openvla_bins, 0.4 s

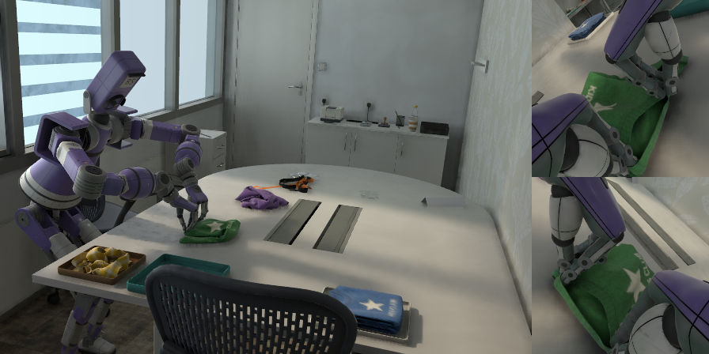R -310 196 2104, -2 96 26, 97 -5 25, 0, tips 13 39 125, 17 53 126, 3 50 125, -12 47 121. L -289 171 2208, -3 97 23, -68 -19 71, 0, tips 14 -50 124, 26 -49 125, 4 -53 125, -13 -47 122. Base. Camera 782, 6 -96 -26

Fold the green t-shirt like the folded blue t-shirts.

128 128 128 128 128 128 0 128 128 128 128 128 128 128 128 128 128 128 128 127 127 127 128 128 128 0 128 128 128 128 128 128 128 129 128 128 128 128 128 128 128
